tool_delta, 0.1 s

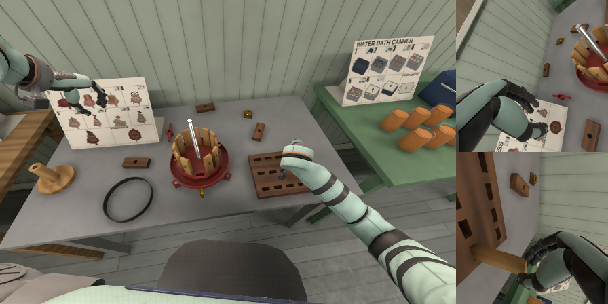R 283 504 358, 70 71 10, -14 0 99, 23, tips 13 23 104, 20 58 105, 5 57 105. L -355 279 351, -19 98 9, -44 0 -90, 27, tips 13 -20 104, 20 -59 105, 5 -59 105. Base. Camera 645, 0 81 59, 100 1 0

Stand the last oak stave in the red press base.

R509500510500500500494t500506499i500497500m500496499 L500500500500500500499t500500500i500500500m500500500 B500500500
